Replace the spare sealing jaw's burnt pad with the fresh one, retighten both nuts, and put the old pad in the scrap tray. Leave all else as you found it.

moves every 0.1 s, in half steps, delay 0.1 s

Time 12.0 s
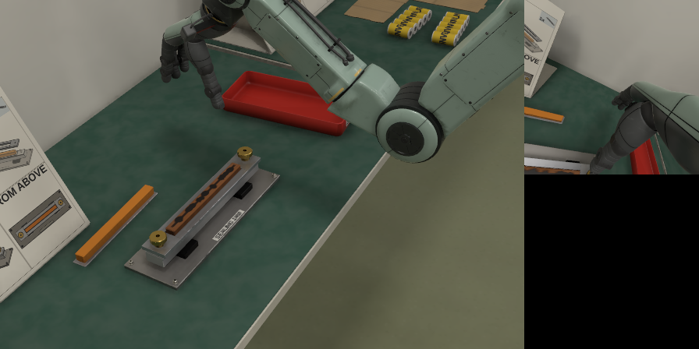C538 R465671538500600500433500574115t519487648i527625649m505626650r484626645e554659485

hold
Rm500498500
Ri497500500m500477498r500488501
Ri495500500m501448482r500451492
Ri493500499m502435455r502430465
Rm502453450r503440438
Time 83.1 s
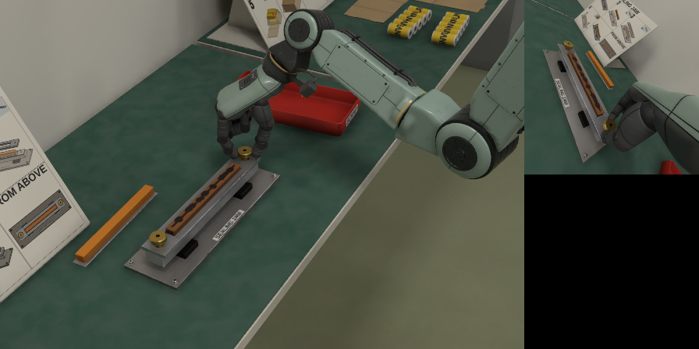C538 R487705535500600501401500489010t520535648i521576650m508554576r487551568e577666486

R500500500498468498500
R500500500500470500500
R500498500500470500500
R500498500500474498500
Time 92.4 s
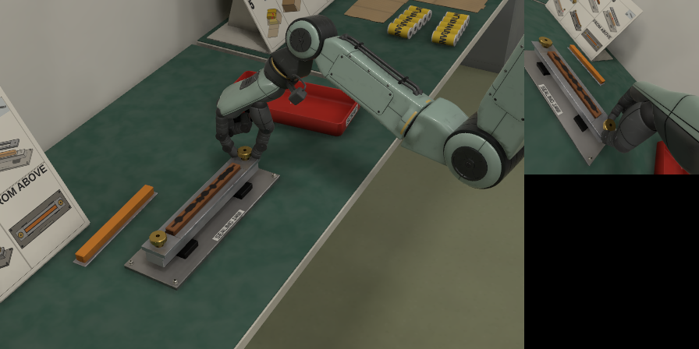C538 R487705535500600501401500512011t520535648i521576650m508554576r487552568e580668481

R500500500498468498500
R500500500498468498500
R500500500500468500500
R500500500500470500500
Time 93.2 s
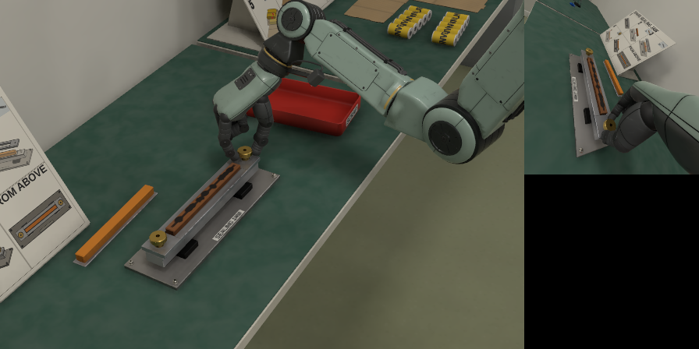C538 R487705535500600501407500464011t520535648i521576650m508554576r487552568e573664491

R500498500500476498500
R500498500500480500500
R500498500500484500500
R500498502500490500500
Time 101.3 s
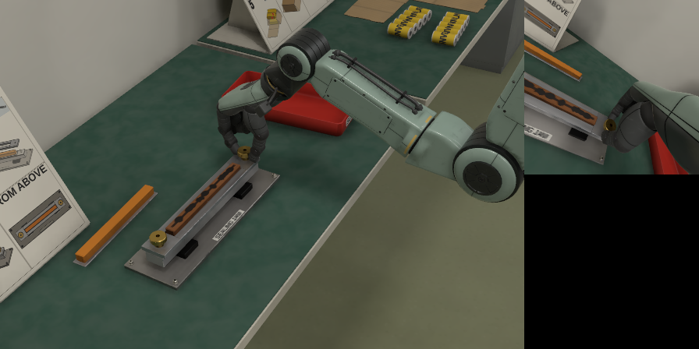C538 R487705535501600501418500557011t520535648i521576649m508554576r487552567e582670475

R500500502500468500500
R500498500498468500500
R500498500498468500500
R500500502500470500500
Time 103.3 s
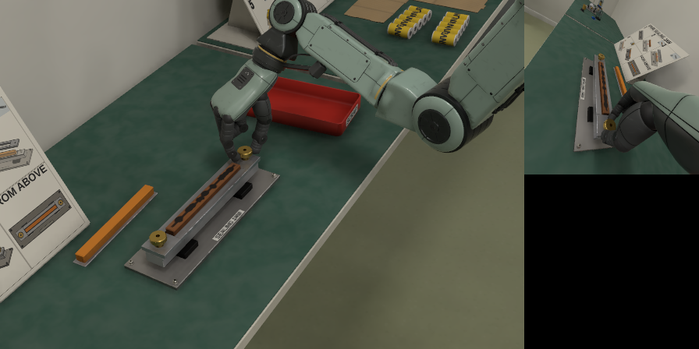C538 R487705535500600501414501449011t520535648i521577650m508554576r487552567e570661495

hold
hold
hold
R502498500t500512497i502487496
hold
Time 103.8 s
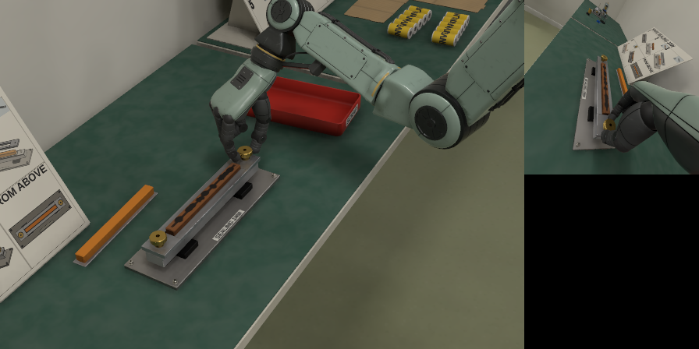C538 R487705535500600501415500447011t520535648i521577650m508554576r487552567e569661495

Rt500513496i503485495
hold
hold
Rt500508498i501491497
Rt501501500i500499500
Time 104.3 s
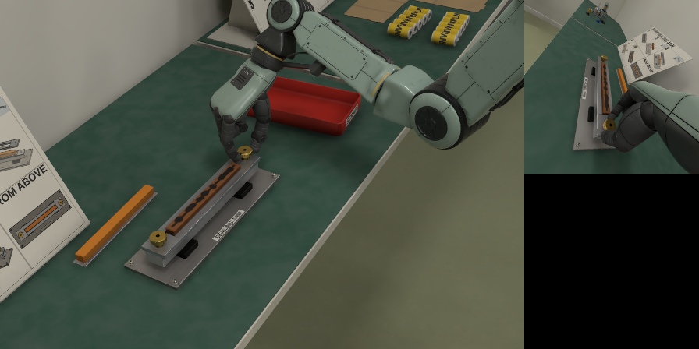C538 R487705535500600501415501447012t520535648i521578650m508554576r487552567e569661495

Rt500499500i499500500
Ri500501500
Rt501499500
Rt500499500i500501500
Rt500496500i499503500
Rt500493500i499507499m500499505r500498505
Ri499506500m500500507r500498506
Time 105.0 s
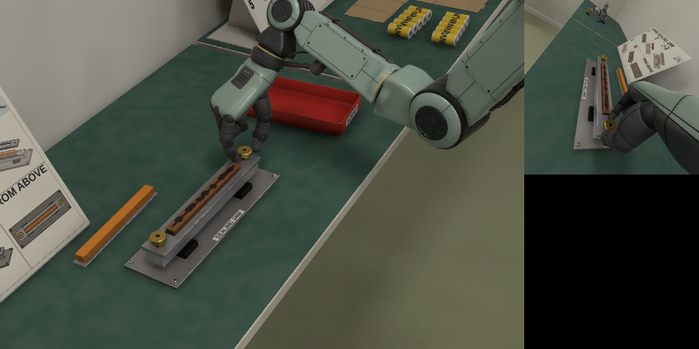C538 R487704535500600501415501447019t520530648i520582650m508554577r487551568e569661495

Rm500500507r500499506
R500500500500502500500m500499504r500499507
R498500498500510500500m500500503r500499506
R498500498500520500500m500500503r500499505
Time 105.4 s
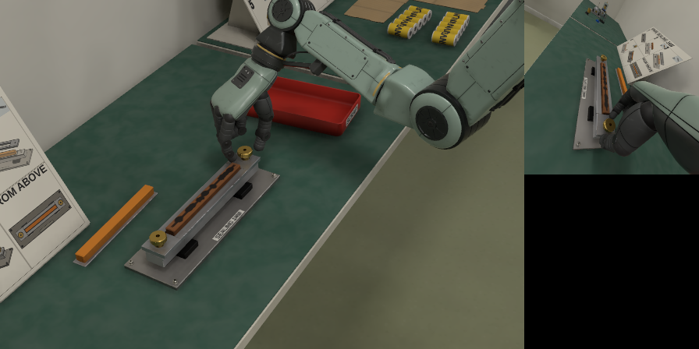C538 R487704535500600501413500450023t520527648i520586650m508553584r487549577e570661494

R500500498500530500500i499501500
R500500500500540500500m500500503
R500500500500550500500i500499500
R500498502502556500500m500500502
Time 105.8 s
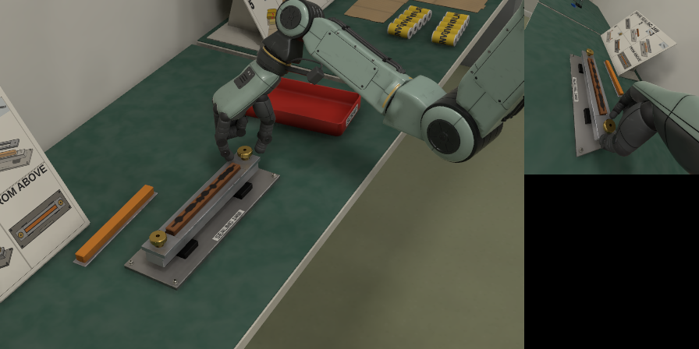C538 R487704535501600500402501478024t520527648i519587650m508553587r487549579e575665488

R500498500502558500500m500500502
R500500498502558500500m500499502
R500500498502558502500
R500500500502558502500
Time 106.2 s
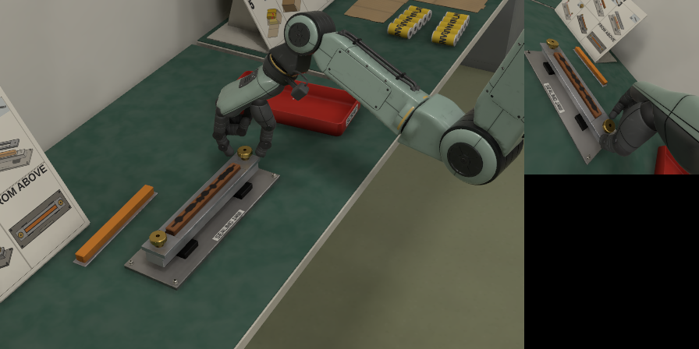C538 R487704535500600500403500523023t520527648i520586650m508552590r487549579e580669480

R500502500500556500500
R500502500500556500500
R500500500502558500500
R500500498502558498500
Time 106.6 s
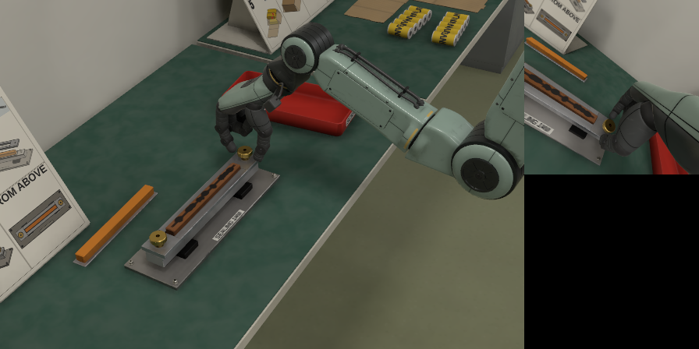C538 R487704535500600500422500563023t520527648i520586650m508552590r487549579e582670474

R500500498502558498500
R498502500502558500500
R498502500500558500500
R500500500500556498500
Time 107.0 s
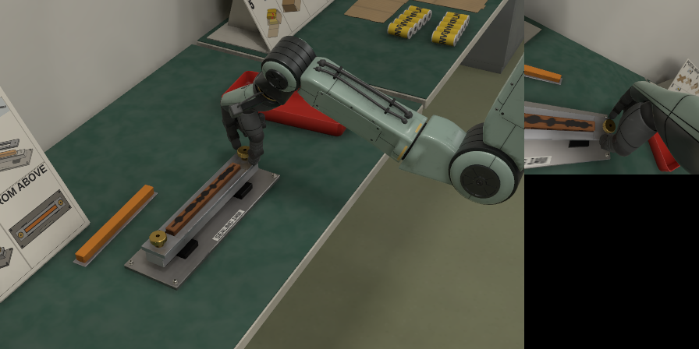C538 R487705535500600500457500590023t520527648i520586650m508552590r487549579e578670472

R500500502500548498500
R500502500500538498500
R500502498500528498500
R500500500500518500500
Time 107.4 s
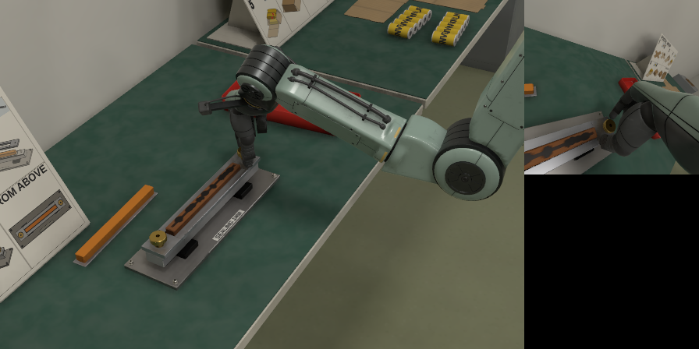C538 R487705535500600500486500599023t520527648i520586650m508552590r487549579e573668473

hold
hold
R500500500500500498500i500498500
Rt499503501i500497500
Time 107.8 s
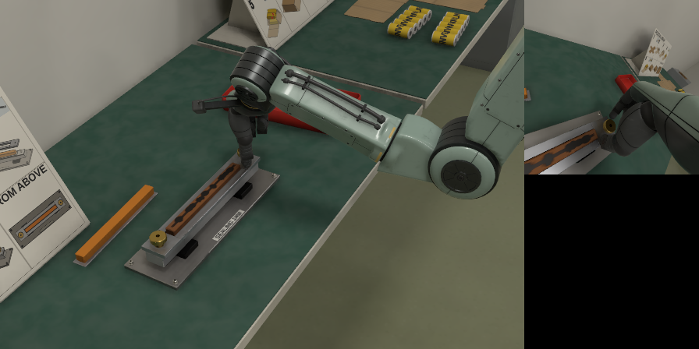C538 R487705535501600500490500599023t520527648i520585650m508552590r487549579e572667473

Rt500503500i501495499m500500499
Rt500499500i500498500m499500500
Rt500501500i500499500
Rt500505500i500496500m500500501
Rt500509500i501492500
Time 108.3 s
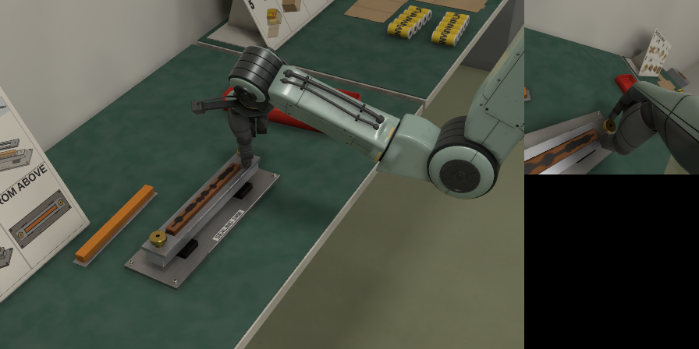C538 R487705535501600500490500599020t520528649i520582650m507552589r487549579e571667473

Rt500511500i501490500
Rt500502499i500497499m500500499
Rt501507498i501494498m500500497r500500497
Rt501512496i502488496m500499496
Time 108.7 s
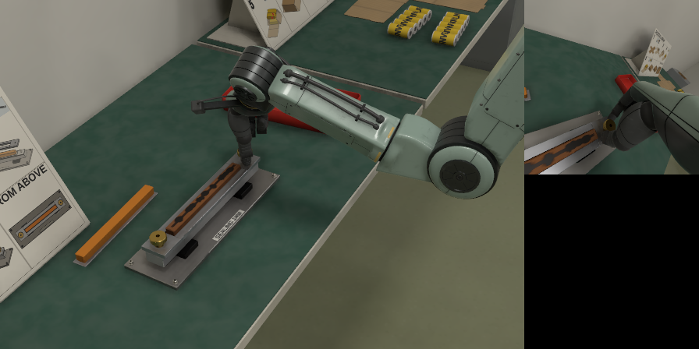C538 R487705535501600500490500599012t520533649i521577650m508552589r487549579e571667473

Rt501513496i502488496m500500496r500500496
Rt501515496i502486496m500500496r500500497
Rm500500496r500500497
Rm500500496r500500497
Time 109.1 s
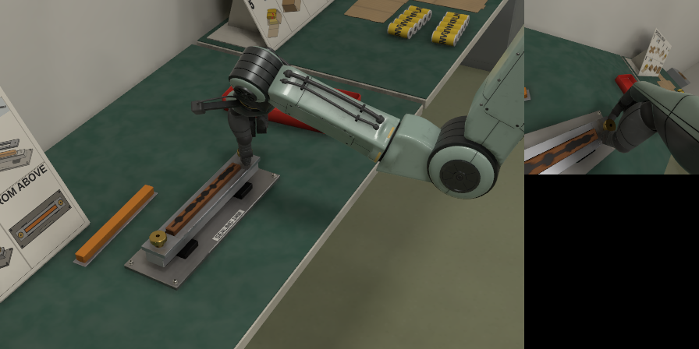C538 R487705535501600500490500599010t520535648i521576650m508552584r487549575e571667473

Rm500500496r500500497
Rm500500496r500501497
hold
R500500500500496500500m500501497r500501497
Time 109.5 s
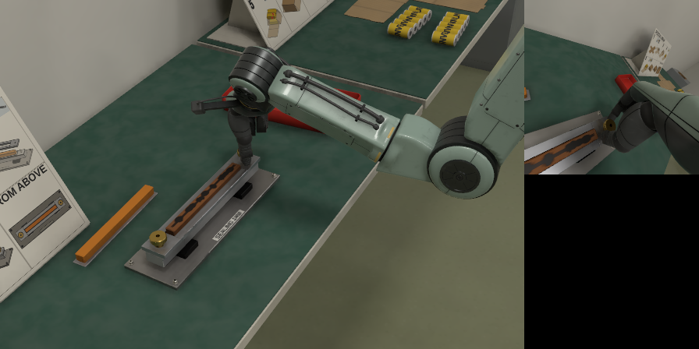C538 R487705535501600500490500599011t520534648i521576650m508552579r487550571e571667473

R500500500500492500500
R500500500500488500500
R500500500500484500500m500501498r499501498
R500500500500478500500
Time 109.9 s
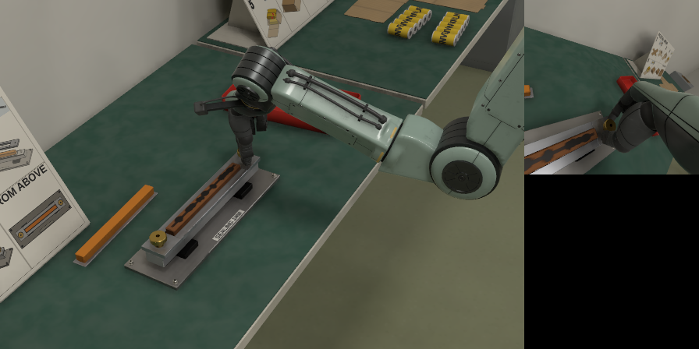C538 R487705535501600500483500598011t520535648i521576650m508553577r487550568e573668473

R500500500500474500500
R500500500500472502500
R502500500500470502500
R502500500500468500500
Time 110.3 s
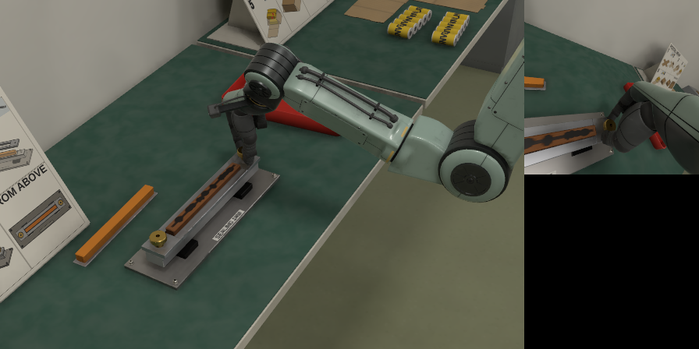C538 R487705535501600501463500593011t520535648i521576650m508554575r486551567e578669472

R500500500500468500500
R500500500500468500500
R500500500498468500500
R500500500498470500500
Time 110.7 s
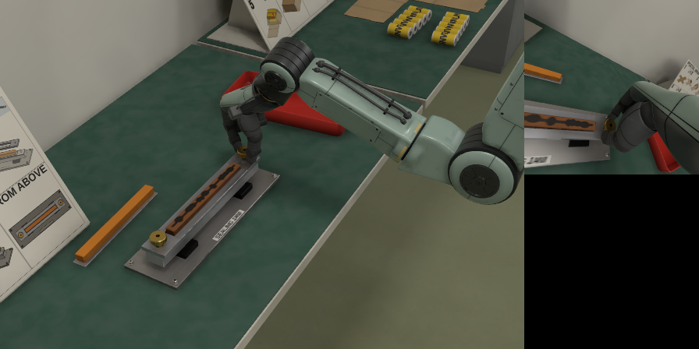C538 R487705535501600501441500581011t520535648i521576650m508554575r486551567e581670473

R502500500500470502500
R502500500500468502500
R500500500500468500500
R500500500500468500500
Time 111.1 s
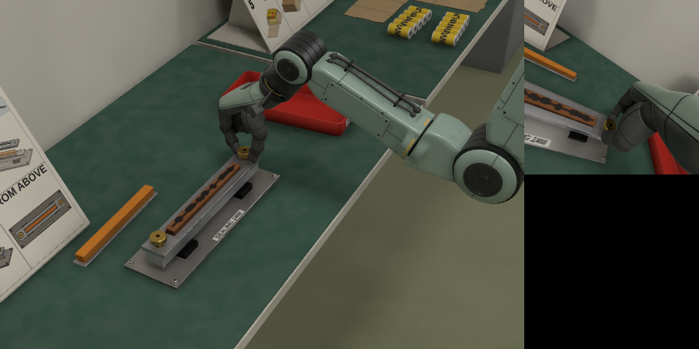C538 R487705535500600501424500564011t520535648i521576650m508554575r486551567e582670474

R500500500498468500500
R502500500498468500500
R500500500500468500500
R500500502500470500500
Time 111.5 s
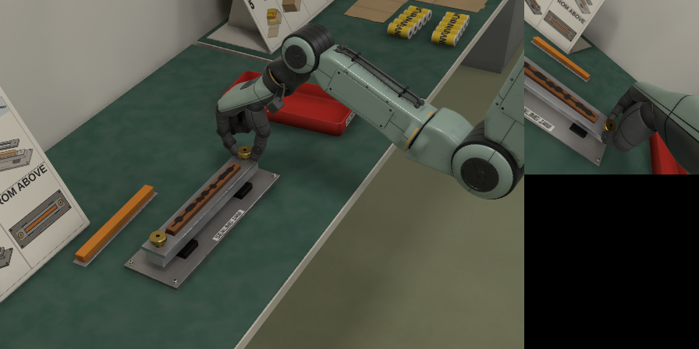C538 R487705535500600501410500544011t520535648i521576650m508554575r486551567e582670476

R500498502498470500500
R500500502498468500500
R500500502500468500500
R500498502500468500500
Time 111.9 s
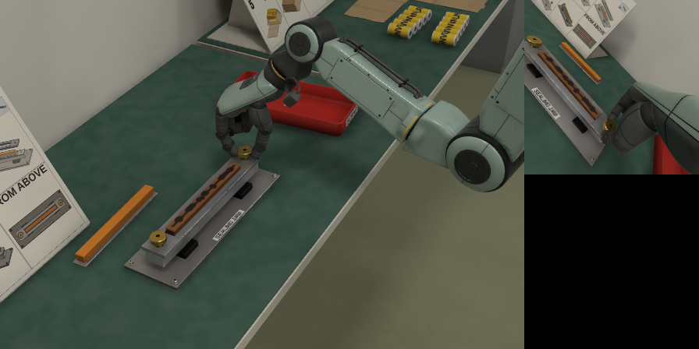C538 R487705535500600501402500520011t520535648i521576650m508554575r486551567e580669480

R500500500498468500500
R500500502498470500500
R500498502500470500500
R500498500500468500500
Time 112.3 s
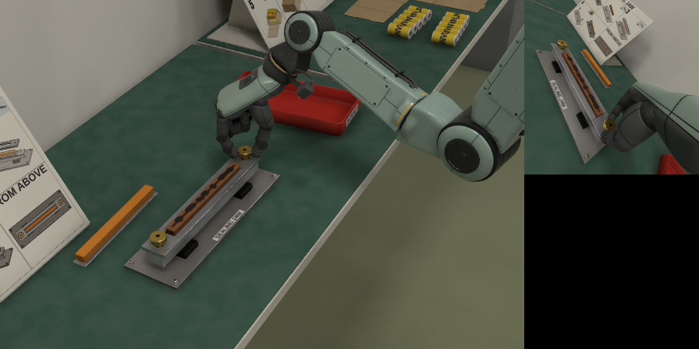C538 R487705535500600500400500496011t520535648i521576650m508554575r486551567e577667485

R500500502500468500500
R500500502500468498500
R500498500498468498500
R500498500498470500500
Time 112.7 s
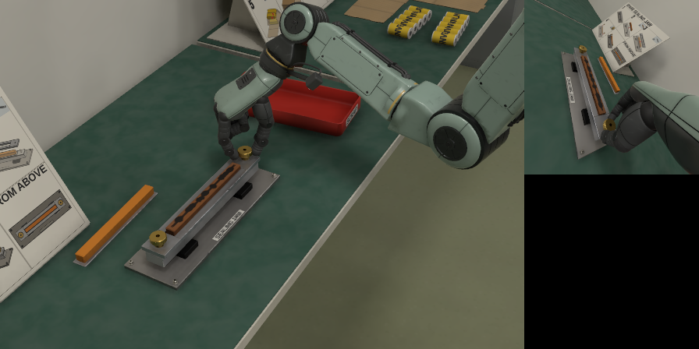C538 R487705535500600501404500472011t520535648i521576650m508554575r486551567e573664490

R500498502500472500500
R500498500500476500500
R500498500500480498500
R502498500500486498500
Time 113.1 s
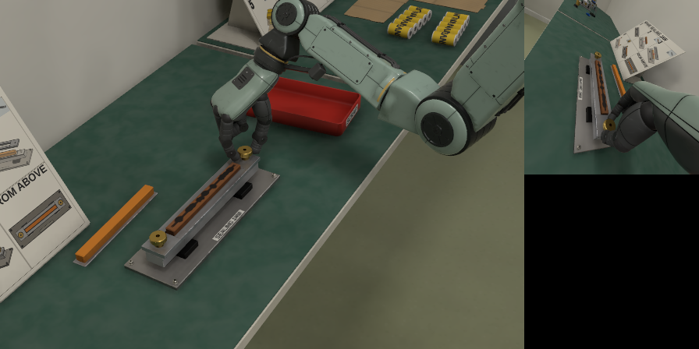C538 R487705535500600501412500453011t520535648i521576650m508554575r486551567e570661494

R502498502500490500500
R502498502500494500500
R502498500
hold
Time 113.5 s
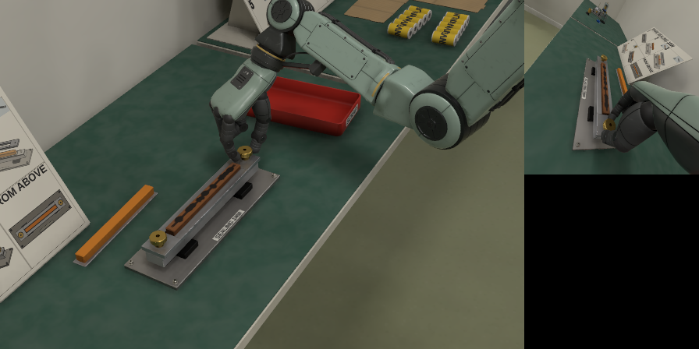C538 R487705535500600501415501447011t520535648i521577650m508554575r486551567e569661495

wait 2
Rt500508498i501491498
Rt500501500i500498500
Rt500499500i500501500
hold
Rt500499500
Rt500499500i500500499
Rt500496500i499503500
Rt500493500i499507499m500499506r500498505
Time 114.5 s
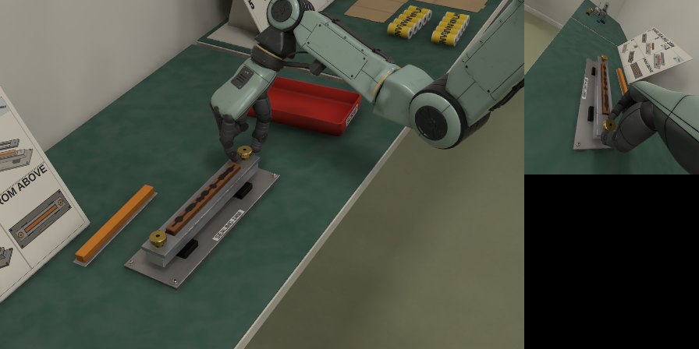C538 R487704535500600501415501447015t520533648i521580650m508554575r486551567e569661495

Rt500494500i499507500m500499507r501497507
Ri500504500m500500507r501498510
Rm500500507
Rm500500503r500500505
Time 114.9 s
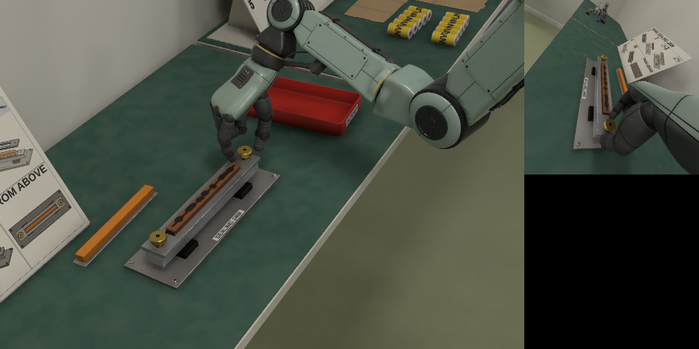C538 R487704535500600501415501447023t520527648i520585650m508553584r487548577e569661495

R498500500500502500500i499502500m500500503
R498500498500510500500m500500503r500500502
R500500498500520500500
R502498500500530500500i500499500
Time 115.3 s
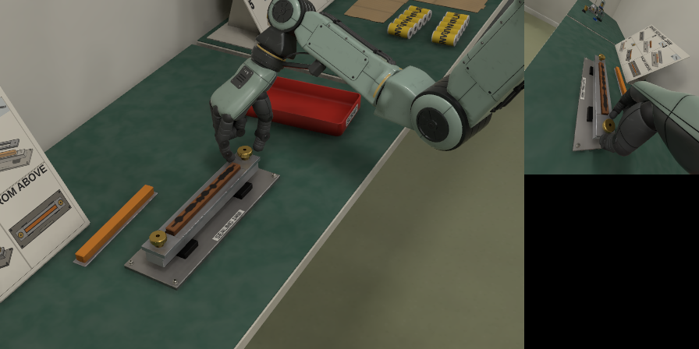C538 R487704535501600501411501454024t520527648i519587650m508553588r487548580e571662493

R502498502500540500500m499500502
R500500500500550500500
R500500498500556500500
R500500498502558502500
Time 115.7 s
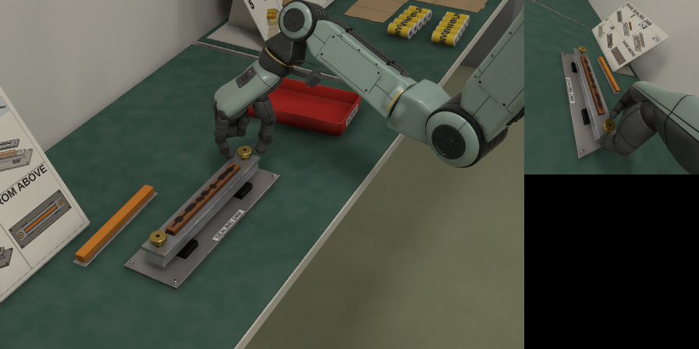C538 R487704535501600500401501489023t520527648i520586650m508552589r487548580e576666486

R500500500502558500500
R500500500502558500500
R500500498502558500500
R500500498502558500500
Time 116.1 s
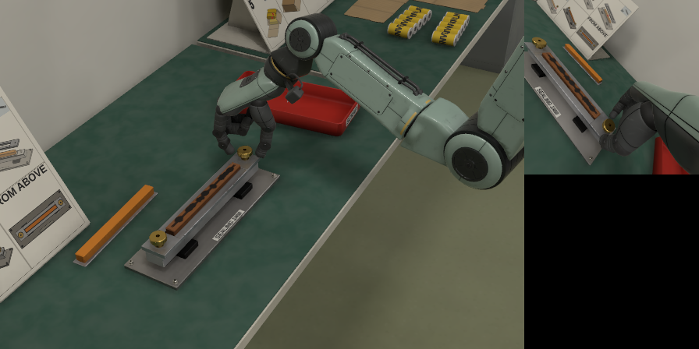C538 R487704535501600500406501534023t520527648i520586650m508552589r487548580e581669478

R498500498502558500500
R500502498502556500500
R500502500502556500500
R498502502500558500500
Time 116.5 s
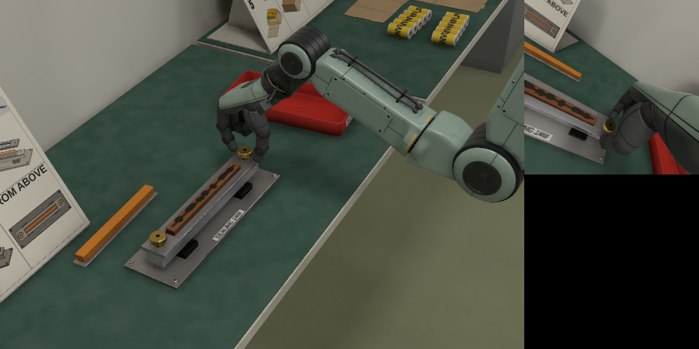C538 R487704535500600500429500571023t520527648i520586650m508552589r487548580e582670473

R498502502500558500500
R500502500502558498500
R500502498500556498500
R498502498500548498500
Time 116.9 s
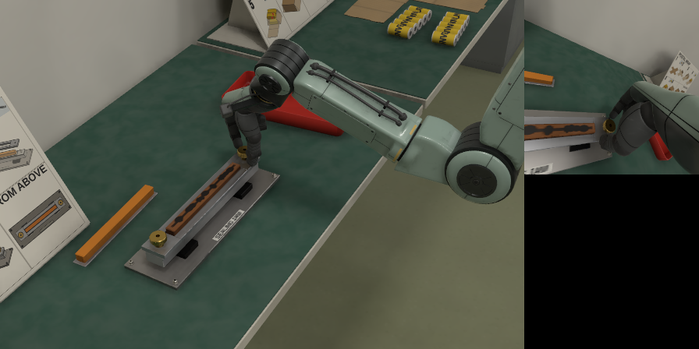C538 R487705535500600500467500594023t520527648i520586650m508552589r487548580e577669472

R498502500500538498500
R500502500500528498500
R500500500500518500500
hold
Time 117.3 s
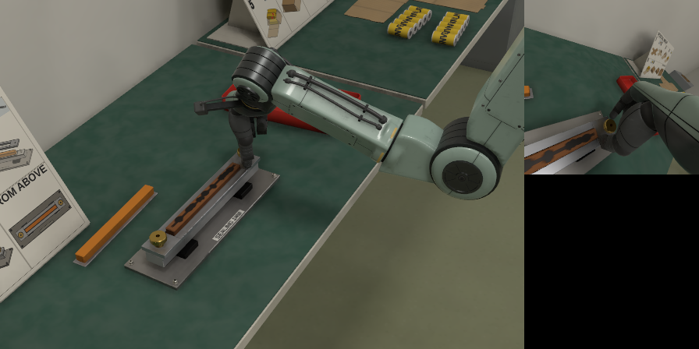C538 R486705535500600500489500599023t520527648i520586650m508552589r487548580e572668473

hold
R500500500500500498500
Rt499503500i500497500
Rt500503500m500500499
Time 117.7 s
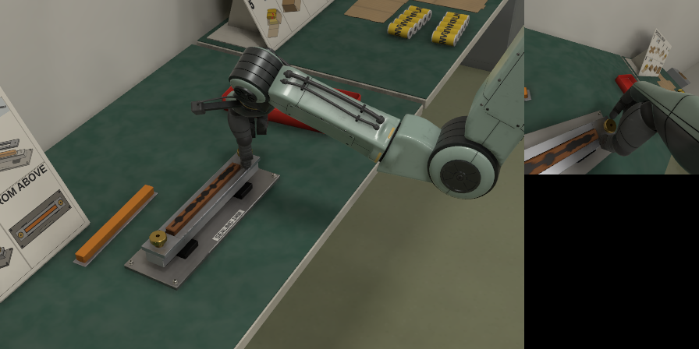C538 R487705535501600500490500599023t520527648i520586650m508552589r487548580e571667473

Rt500499500i500501500m501500500
Rt500501500i500498500
Rt500504499i500496499r500500499
Rt500499500i499500500m499500501r499500500
Rt500499500i500501500r499500500
